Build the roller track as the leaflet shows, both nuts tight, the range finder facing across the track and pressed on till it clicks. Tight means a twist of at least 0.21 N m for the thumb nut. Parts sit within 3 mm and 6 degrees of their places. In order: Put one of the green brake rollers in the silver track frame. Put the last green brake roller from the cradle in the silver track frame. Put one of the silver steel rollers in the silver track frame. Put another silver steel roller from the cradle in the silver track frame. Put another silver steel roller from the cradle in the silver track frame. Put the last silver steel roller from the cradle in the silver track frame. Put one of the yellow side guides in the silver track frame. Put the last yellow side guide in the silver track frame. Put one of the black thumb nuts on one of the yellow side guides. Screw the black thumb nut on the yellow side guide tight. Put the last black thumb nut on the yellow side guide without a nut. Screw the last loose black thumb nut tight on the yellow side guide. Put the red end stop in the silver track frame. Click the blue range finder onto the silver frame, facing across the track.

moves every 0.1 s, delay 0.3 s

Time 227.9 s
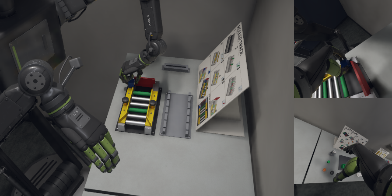C543 R468653364501600500588499452096t515488623i521606624m504606625r487607622l472604602e390647344 L484731516501600498599499486022t515472624i524436625m506435624r490457556l478458551e492619543

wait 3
Lt501482495i499509498m500508497
Lt501500500i500501500m500501500
L499498500t500502500i500498500m500498500
Lt500504500i500496500m500496500
Lt500509500i500490500m500490500r500501502l500500501
Lt500514500i500485500m500485500r500503503l501501504
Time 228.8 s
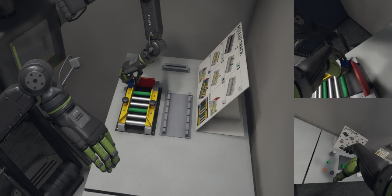C543 R467653364501600500588499452096t515488623i521606624m504606625r487607622l472604602e390647344 L484731516500600498599499486025t516474624i524435626m507434625r490457556l478458551e492618543

Lt500510500i499489500m500490500r500502506l500501503
Lr500501504l501502505
Ll500500503
Lt500499500r500500502
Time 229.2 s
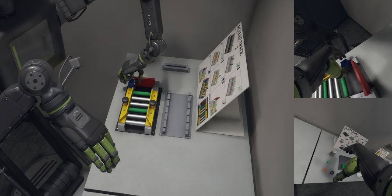C543 R468653364501600500588499452096t515488623i521606624m504606625r487607622l472604602e390647344 L484730516500600498599499486048t515485624i524422626m507422625r490459558l478459554e492618543

L499496500t500499500r500500502l500500502
L499491500r500500502
L499482501r500500502
L499471501r500500502
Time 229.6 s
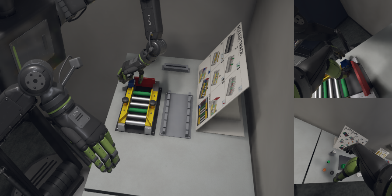C543 R467653364501600500588499452096t515488623i521606624m504606625r487607622l472604602e390647344 L484730516500600498599499486052t515487624i523420626m507420625r490460563l478460557e492618543

L499460500r500500502l501501501
L498451500
L496450499
L491457497
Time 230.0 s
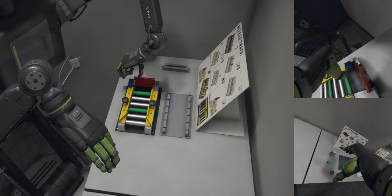C543 R468653364501600500588499452096t515488623i521606624m504606625r487607622l472604602e390647344 L484721516501600498599499486052t515487624i523419626m507420625r490460565l478460559e489613546

L488471496
L487486495
L490496496
L494500498
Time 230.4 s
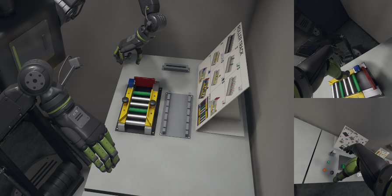C543 R467653364501600500588499452096t515488623i521606624m504606625r487607622l472604602e390647344 L482701515501600498599499486052t515487624i523419626m507420625r490460566l479461560e479601552

hold
L499499500
L499499500
hold
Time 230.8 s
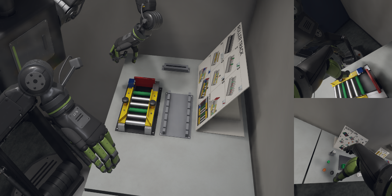C543 R468653364501600500588499452096t515488623i521606624m504606625r487607622l472604602e390647344 L478700513501600498599499486052t515487624i523419626m507420625r490460566l479461560e477598552

hold
hold
hold
hold
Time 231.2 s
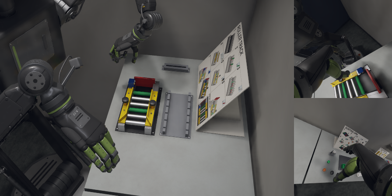C543 R467653364501600500588499452096t515488623i521606624m504606625r487607622l472604602e390647344 L478700513500600498599499486052t515487624i523419626m507420625r490460566l479461560e477598552

hold
hold
hold
